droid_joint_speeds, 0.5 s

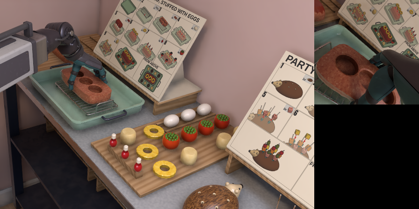R joints -32 91 35 -18 -59 31, 591 302 56, -2 0 -100, 99 10 -2, 92, tips 16 -10 121, 21 100 120, 4 94 123, -12 100 121, -28 95 102. Torso joints 605. Base. Camera 82 -802 731, 51 69 -52, 84 -53 12

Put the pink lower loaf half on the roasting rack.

[0.00, -0.06, -0.004, -0.03, 0.08, 0.03, 0.17, 0.000, 0.000, 0.000, 0.000, 0.000, 0.000, 0.000, 0.000, 0.000, 0.000, 0.000, 0.000, 0.000, 0.000, 0.000, 0.000, 0.000, 0.000, 0.000]
